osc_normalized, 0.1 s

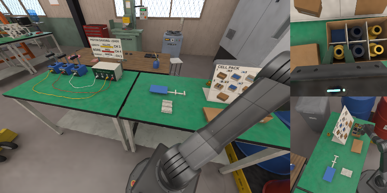R 665 -258 75, 46 23 -86, 44 -90 0, 26. Base. Camera -101 48 602, 58 44 -68, 60 -80 0

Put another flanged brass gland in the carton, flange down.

[0.000, 0.000, 0.000, 0.000, 0.000, 0.000, 0.26, 0.000, 0.000, 0.000]
